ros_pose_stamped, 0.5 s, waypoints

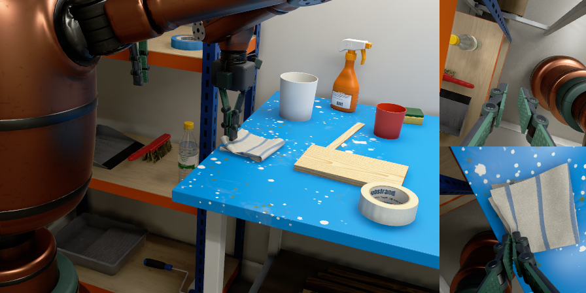R 399 -379 41, 0 -3 -100, -15 -99 2, 2. L 439 -97 135, 5 -4 -100, -100 -3 -5, 20. Camera -709 -777 522, 85 33 -41, 38 -92 5
right_pose: {position: {x: 0.3994, y: -0.3790, z: 0.0410}, orientation: {x: 0.997, y: -0.076, z: 0.001, w: 0.013}}
right_gripper: {position: 0.0019}
left_pose: {position: {x: 0.4391, y: -0.0969, z: 0.1349}, orientation: {x: -0.717, y: 0.696, z: -0.034, w: 0.004}}
left_gripper: {position: 0.0202}

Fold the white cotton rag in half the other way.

right_pose: {position: {x: 0.3911, y: -0.4448, z: 0.1108}, orientation: {x: 0.997, y: -0.076, z: 0.002, w: -0.030}}
right_gripper: {position: 0.0000}
left_pose: {position: {x: 0.4385, y: -0.0969, z: 0.1353}, orientation: {x: -0.717, y: 0.696, z: -0.035, w: 0.004}}
